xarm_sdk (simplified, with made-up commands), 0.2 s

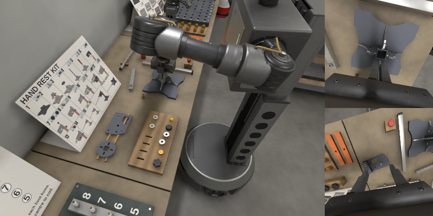R 389 -300 190, 0 0 -100, 19 98 1, 60. L 411 -11 59, 0 0 -100, -97 24 0, 5. Base. Camera 350 769 771, 5 -64 -77, -100 -9 1
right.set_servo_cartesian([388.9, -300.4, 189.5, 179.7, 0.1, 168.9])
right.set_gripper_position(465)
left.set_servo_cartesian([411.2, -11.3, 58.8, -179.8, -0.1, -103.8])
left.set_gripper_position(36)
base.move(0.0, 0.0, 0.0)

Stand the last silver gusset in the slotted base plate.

right.set_servo_cartesian([388.8, -300.2, 189.5, 179.7, 0.2, 168.9])
left.set_servo_cartesian([411.3, -11.4, 57.6, -179.8, -0.1, -103.8])
left.set_gripper_position(0)
